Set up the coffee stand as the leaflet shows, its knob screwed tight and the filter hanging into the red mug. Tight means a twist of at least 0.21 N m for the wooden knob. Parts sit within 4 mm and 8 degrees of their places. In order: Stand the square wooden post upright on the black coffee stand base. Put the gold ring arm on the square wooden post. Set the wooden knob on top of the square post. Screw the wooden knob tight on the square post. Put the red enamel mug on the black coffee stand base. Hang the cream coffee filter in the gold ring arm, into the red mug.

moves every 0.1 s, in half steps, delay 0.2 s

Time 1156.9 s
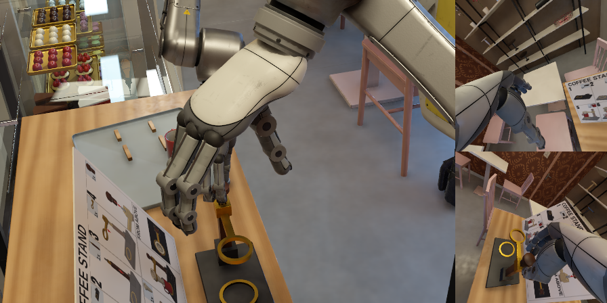C536 R483680471500600500473500404032t515526634i526574635m507574636r489544571e485583568 L491603374500600500583500556104t509510633i525388635m507387635r489387631e575600347

Rt500500499i500499500m500499500
Rt501508498i499497499m500495498r500500498
Rt501517495i499493497m500491496r500500497
Rt502523493i499490497m500489495r500500497
Rt502522493r500500497
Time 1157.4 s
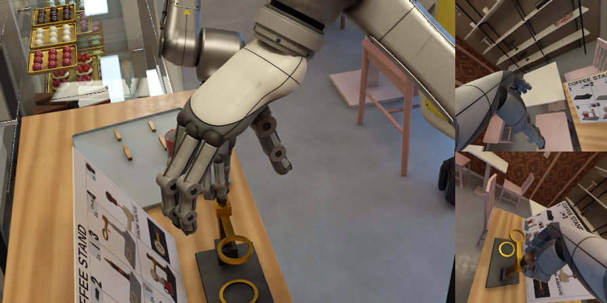C536 R483680471500600500473500404024t515530634i525570635m507570635r489544571e485583568 L491603374500600500583500556104t509510633i525388635m507387635r489387631e575600347

Rt502522493i498490497m499489496r500500497
Rt502522493r500500497
Rt502521494r500500497
Rt501520494m500490496r500501497
